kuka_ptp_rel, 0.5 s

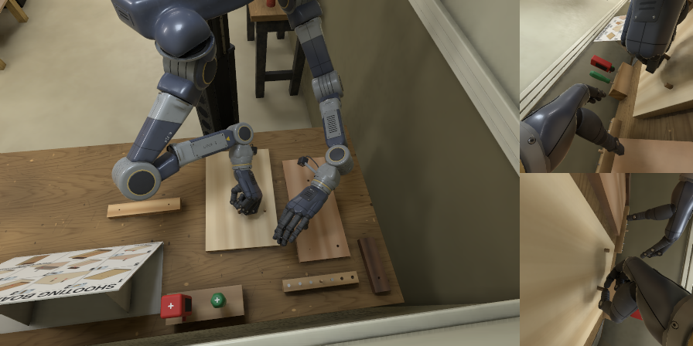R joints 73 63 -142 127 -17 -104 55, 334 -335 34, 6 -78 -63, 100 7 0, 0, tips 18 35 106, 19 53 108, 6 44 66, -10 41 58, -22 41 52. L joints -17 49 -41 52 91 -41 -93, 497 -287 85, 31 -59 -74, 30 80 -51, 96, tips 15 12 123, 21 -106 124, 4 -106 125, -13 -107 122, -28 -104 102. Torso joints 608. Base. Camera 546 -508 819, -29 36 -89, 75 66 2

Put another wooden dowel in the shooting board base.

R: PTP_REL {A1 0.02, A2 -0.20, A3 -0.44, A4 -0.49, A5 -0.28, A6 0.25, A7 0.37}
